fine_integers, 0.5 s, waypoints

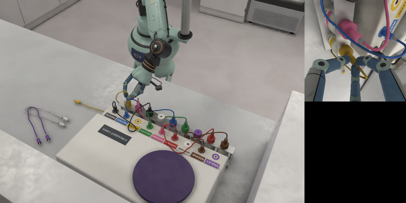R 579 246 136, 58 -31 -76, 67 -35 65, 10, tips 0 -20 146, 10 4 145, -7 4 144. Base. Camera 1342 798 1027, -62 -35 -70, -50 87 1
57882,24569,13648,21267,12903,4773,984,0,-1952,14638,1025,449,14469,-686,423,14368,0,0,0

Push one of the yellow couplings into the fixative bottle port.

57910,24542,12432,21329,12946,4695,0,0,-1915,14625,-71,-104,13875,20,-43,13971,1,13,0
